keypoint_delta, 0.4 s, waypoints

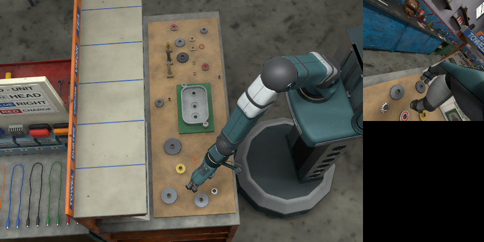R 5 1653 416, 0 100 0, -82 0 -57, 57, tips 15 11 124, 24 83 125, 7 83 125. Camera 1827, -4 93 37, 100 4 0

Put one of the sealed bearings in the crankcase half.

R494616558507501496491500505t500500500i500500500m500500500
